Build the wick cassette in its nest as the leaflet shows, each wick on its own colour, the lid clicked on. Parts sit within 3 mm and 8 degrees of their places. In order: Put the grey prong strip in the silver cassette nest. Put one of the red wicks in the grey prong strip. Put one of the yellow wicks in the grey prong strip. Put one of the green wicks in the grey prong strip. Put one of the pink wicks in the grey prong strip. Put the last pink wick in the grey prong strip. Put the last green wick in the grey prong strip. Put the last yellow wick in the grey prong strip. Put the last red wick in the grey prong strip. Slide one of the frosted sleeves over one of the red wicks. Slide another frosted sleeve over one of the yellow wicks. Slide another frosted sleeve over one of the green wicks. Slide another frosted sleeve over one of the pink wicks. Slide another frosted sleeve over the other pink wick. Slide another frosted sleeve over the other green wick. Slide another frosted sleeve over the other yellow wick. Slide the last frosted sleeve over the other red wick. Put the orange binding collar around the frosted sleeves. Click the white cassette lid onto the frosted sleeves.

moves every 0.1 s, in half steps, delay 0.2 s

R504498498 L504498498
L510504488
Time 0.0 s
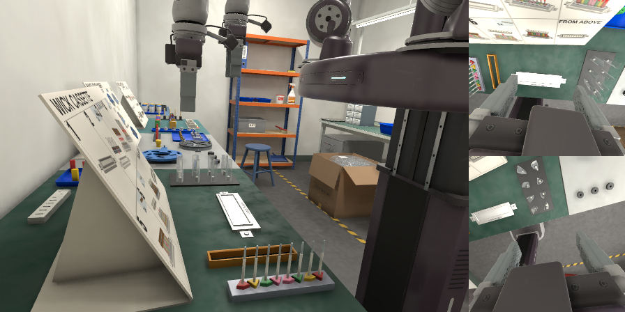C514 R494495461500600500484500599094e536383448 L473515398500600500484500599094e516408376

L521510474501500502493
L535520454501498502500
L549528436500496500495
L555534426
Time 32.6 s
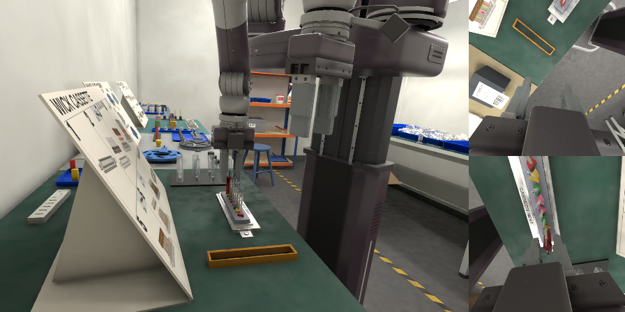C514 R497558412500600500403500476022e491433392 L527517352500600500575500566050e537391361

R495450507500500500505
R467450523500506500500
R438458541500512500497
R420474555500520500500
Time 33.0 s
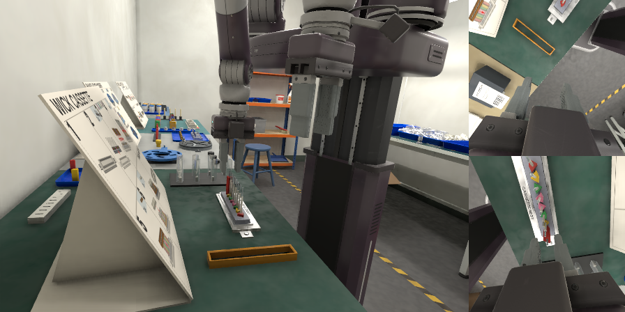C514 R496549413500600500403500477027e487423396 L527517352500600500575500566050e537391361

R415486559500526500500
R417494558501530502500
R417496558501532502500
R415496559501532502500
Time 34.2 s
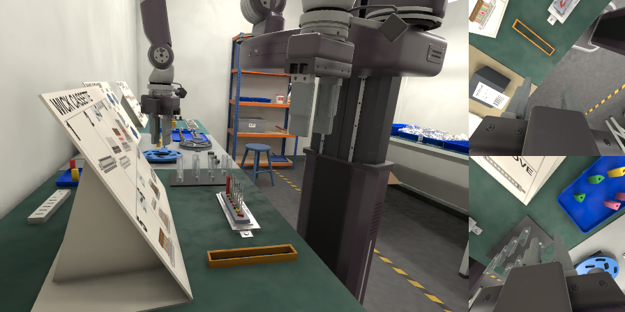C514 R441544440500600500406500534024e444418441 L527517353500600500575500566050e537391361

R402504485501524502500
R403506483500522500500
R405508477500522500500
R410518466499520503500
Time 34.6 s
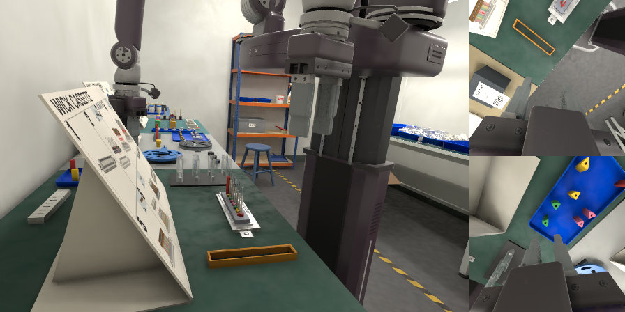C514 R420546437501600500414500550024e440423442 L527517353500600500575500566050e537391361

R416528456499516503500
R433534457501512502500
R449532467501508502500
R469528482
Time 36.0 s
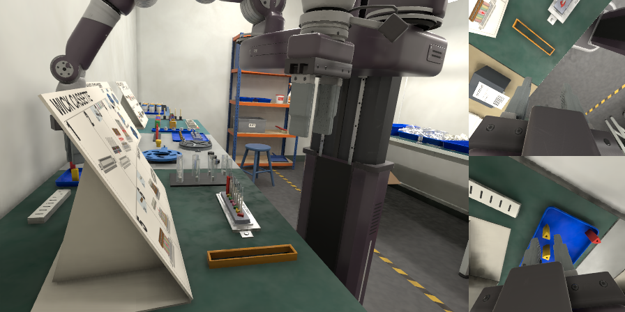C514 R395556425500600500423500564024e436444438 L527517353500600500575500566050e537391361

hold
hold
R503502501500494500503
R503508501500488500500
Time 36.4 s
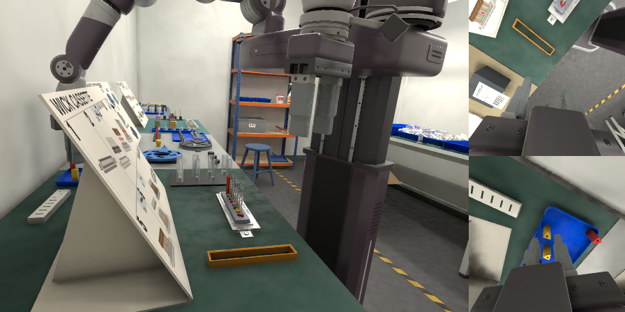C514 R395556425500600500423500564024e436444438 L527517353500600500575500566050e537391361

R502514499500484500495
R502518499500484500500
R503522501500490500500
R501520502
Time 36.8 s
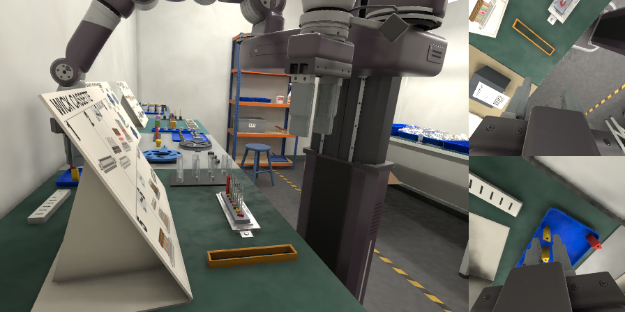C514 R395559425500600500417500555022e436447438 L527517353500600500575500566050e537391361

R501516502
R500510500
R502504499
hold
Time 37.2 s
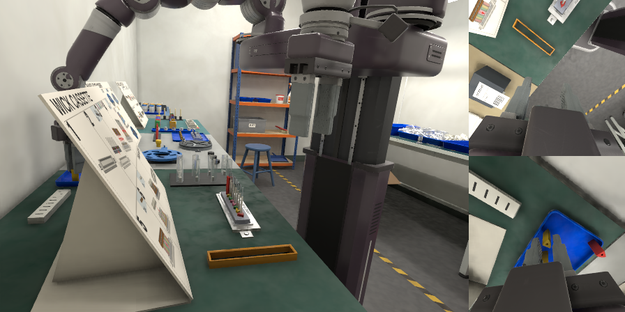C514 R395563425501600500416500554022e437452438 L527517353500600500575500566050e537391361

hold
hold
R501498502500500500496
hold
R503498501501500502496
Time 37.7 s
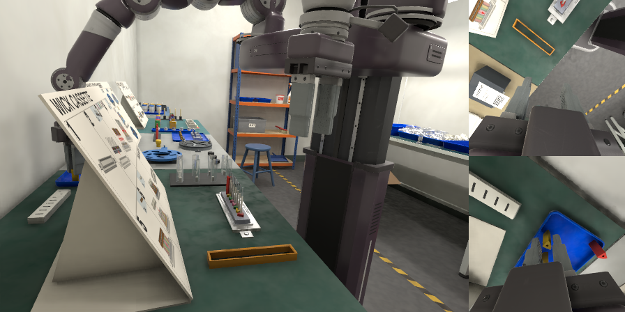C514 R395564425500600500416500554019e437452438 L527517353500600500575500566050e537391361

hold
R502496499500500500496
hold
R503498501500500500496
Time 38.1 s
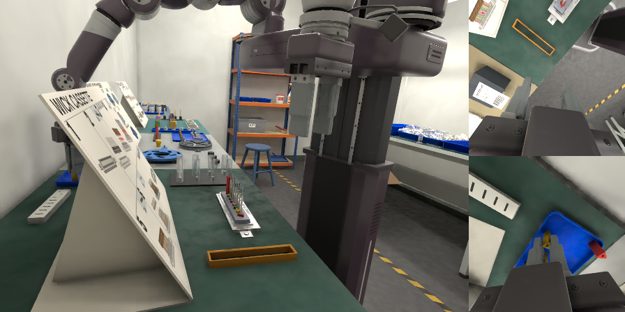C514 R395564425500600500416500554014e437452438 L527517353500600500575500566050e537391361

hold
hold
hold
R502486499
R501472502
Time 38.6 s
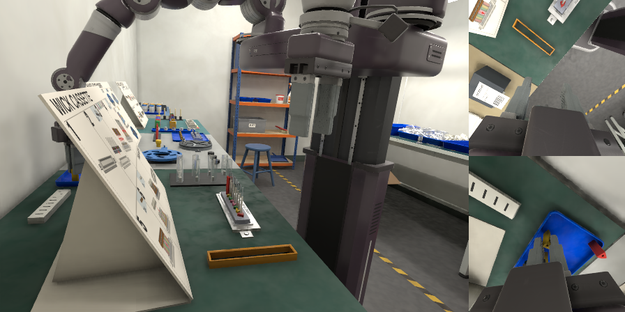C514 R395564425500600500416500554013e437452438 L527517353500600500575500566050e537391361

R503450501
R505434502
R513436509500512500500
R524450522499524498500
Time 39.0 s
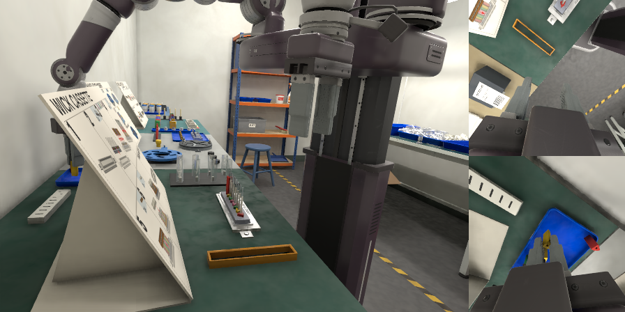C514 R395556425499600500416499554013e436446438 L527517353500600500575500566050e537391361

R534460533499532498500
R538464537500534500500
R542468535502536499500
R548472530501536497500
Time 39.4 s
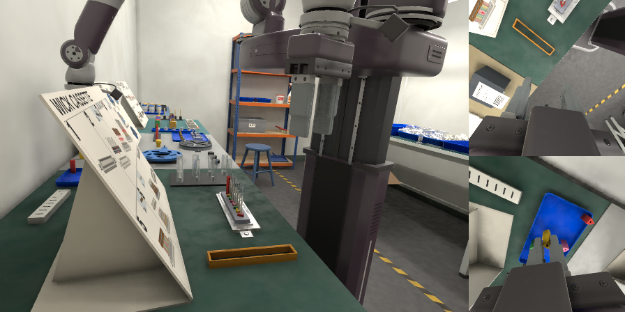C514 R401545431499600500429500570013e438429441 L527517353500600500575500566050e537391361

R561480521499536498500
R576488514500536500500
R587494514502536499500
R589496514500536500500
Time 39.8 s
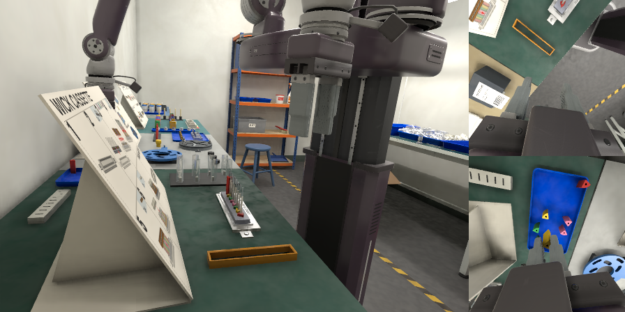C514 R413541436499600500450500587013e441420443 L527517353500600500575500566050e537391361

R588496513499536498500
R588494513499536498500
R588494511501534497500
R586494512502534499500
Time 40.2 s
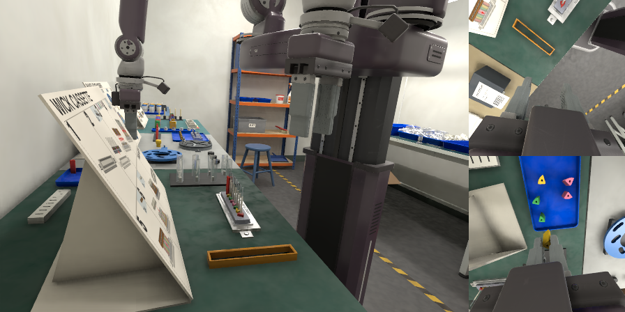C514 R432541439499600500475500597013e445415443 L527517353500600500575500566050e537391361

R583496511500536500500
R580496508499536498500
R565496493499536498500
R551496477500536500500
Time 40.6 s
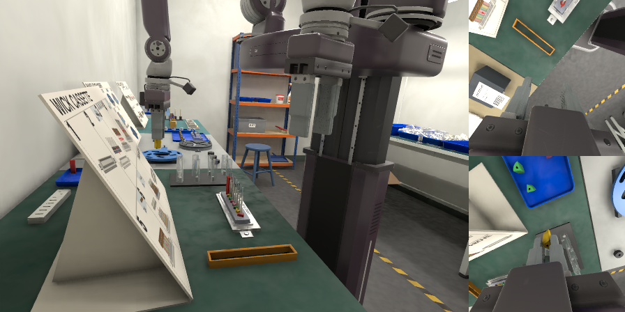C514 R449540441500600500501500600013e450413442 L527517353500600500575500566050e537391361

R545498469500534500500
R542500468498534501500
R544500467497536499500
R543498470497536499500
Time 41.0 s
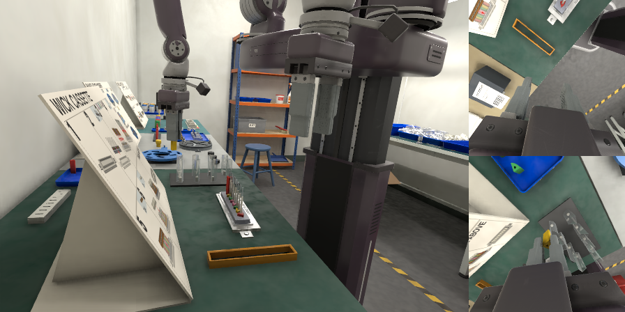C514 R459540436499600501528499596013e454413433 L527517353500600500575500566050e537391361

R543498470499536498500
R545498469499534498500
R545498469500534500500
R541498471498536501500
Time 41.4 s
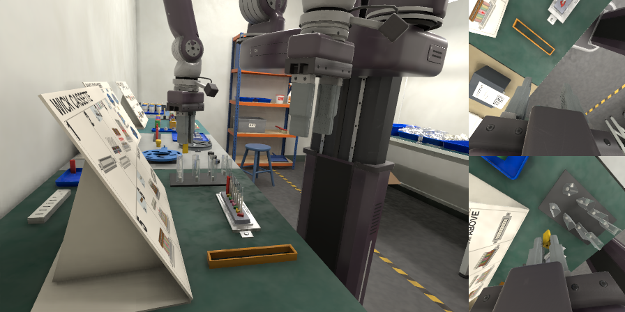C514 R468540429500600501552499585013e461413423 L527517353500600500575500566050e537391361

R541498471497536499500
R541498471497536499500
R543498470499534498500
R543498470499534498500
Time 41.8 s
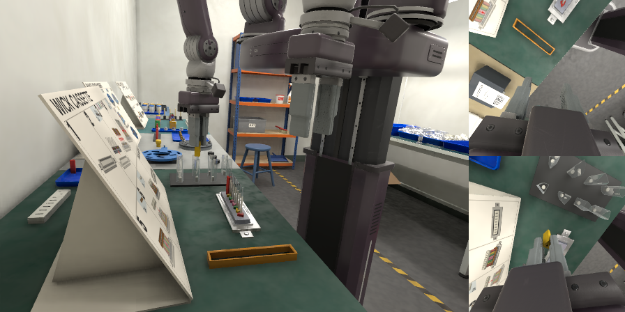C514 R477539423500600501573500569013e469414414 L527517352500600500575500566050e537391361

R542498473500536500500
R542498473498536501500
R543500470497532499500
R543504470499530498500
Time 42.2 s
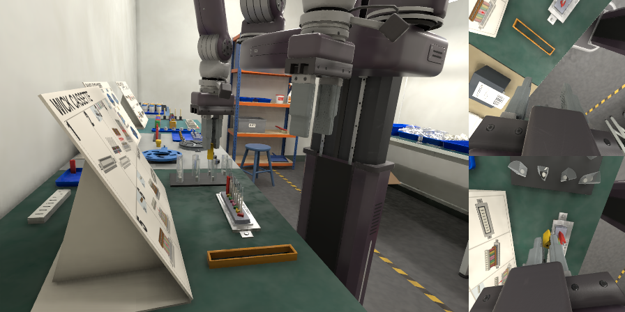C514 R486539417499600501588500547013e480413406 L527517352500600500575500566050e537391361

R544506472499528498500
R541506471499524498500
R530508479499516498500
R516512488
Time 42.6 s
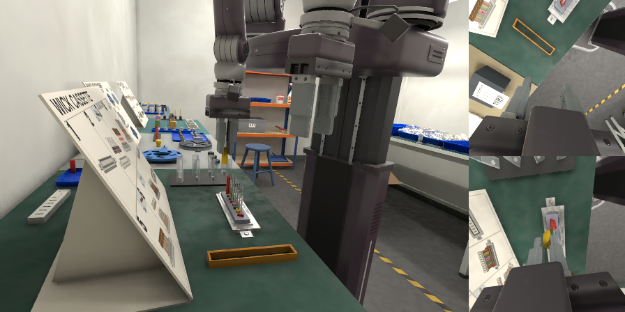C514 R495541411500600501596500528013e492414400 L527517352500600500575500566050e537391361

R506512495498502501500
R501508497
R501504502
hold
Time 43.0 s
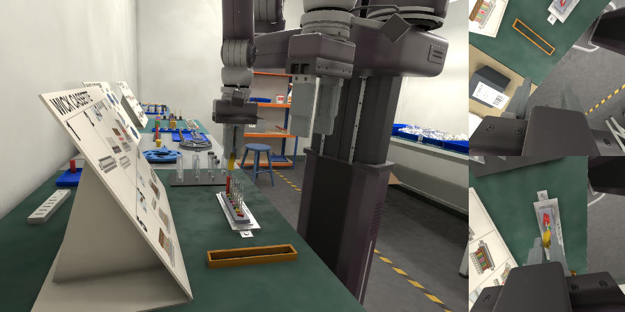C514 R497543408500600500597500525013e495417398 L527517352500600500575500566050e537391361

hold
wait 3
R499500503
hold
hold
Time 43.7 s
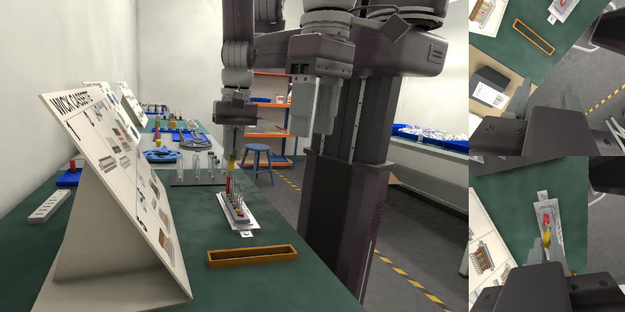C514 R497543409500600500597500525013e495417398 L527517352500600500575500566050e537391361

hold
R502500499
R504500498
R504500498
R503500496
hold
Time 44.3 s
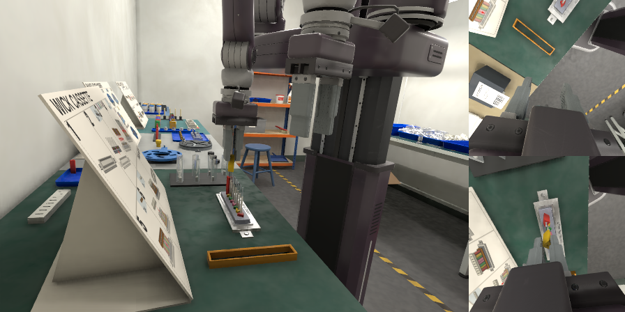C514 R497543408500600500597500525013e495417398 L527517352500600500575500566050e537391361

hold
hold
R502500504
hold
R502502504
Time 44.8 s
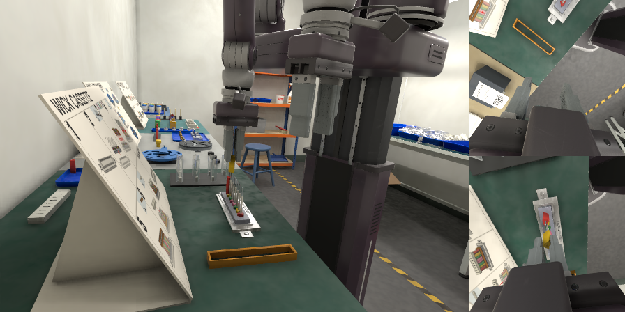C514 R498544408500600500597500525013e495418398 L527517352500600500575500566050e537391361

R501504502
R500506500
R501506502
R502510504
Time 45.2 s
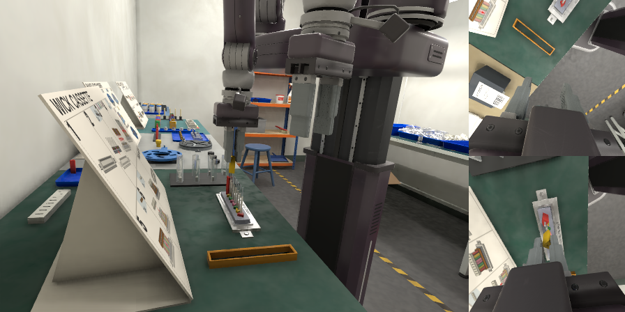C514 R498545408500600500597500525013e495419397 L527517352500600500575500566050e537391361

R502512504
R501514502
R498514501
R499512503
